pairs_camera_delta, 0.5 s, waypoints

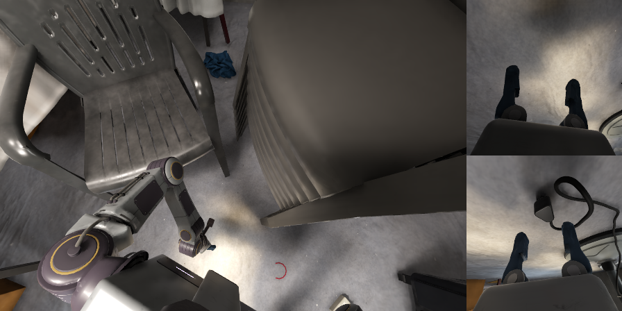R 147 734 720, -19 62 76, 84 50 -20, 52. L -115 365 759, 17 34 93, 67 65 -36, 72. Base. Camera 1025, 0 -36 -93

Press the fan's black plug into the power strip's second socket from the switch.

R: position x=+12 y=-2 z=+18 rotation rx=+0.0 ry=+0.2 rz=+0.4 | L: position x=+0 y=+0 z=+0 | base forward=+0 left=+0 turn_left=+0.0
